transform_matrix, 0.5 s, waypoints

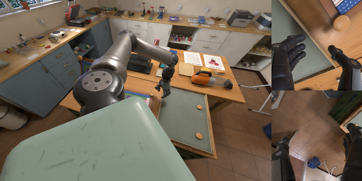R 389 -357 443, 0 0 -100, 0 100 0, 126, tips 0 -75 145, 23 74 147, 0 74 147, -23 74 147. L 494 402 85, 0 -4 -100, -7 100 -4, 52, tips 0 36 145, 23 -34 147, 0 -34 147, -23 -34 147. Base. Head 64 52. Camera 84 69 730, 27 55 -79, 90 -44 0
right matrix: -1.000 0.000 -0.001 0.389 0.000 1.000 -0.001 -0.357 0.001 -0.001 -1.000 0.443; gripper: 0.126; thumb: 0.000 -0.075 0.145; index: 0.023 0.074 0.147; middle: 0.000 0.074 0.147; ring: -0.023 0.074 0.147
left matrix: -0.997 -0.074 0.004 0.494 -0.074 0.996 -0.039 0.402 -0.001 -0.039 -0.999 0.085; gripper: 0.052; thumb: 0.000 0.036 0.145; index: 0.023 -0.034 0.147; middle: 0.000 -0.034 0.147; ring: -0.023 -0.034 0.147
base: 0.000 0.000 0.000
head: 1.113 0.906

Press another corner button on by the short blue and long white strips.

right matrix: -1.000 0.000 -0.001 0.391 0.000 1.000 0.001 -0.358 0.001 0.001 -1.000 0.442
left matrix: -0.997 -0.074 0.002 0.495 -0.074 0.997 -0.037 0.401 0.000 -0.037 -0.999 0.085
base: 0.099 -0.100 0.000
head: 1.112 0.906
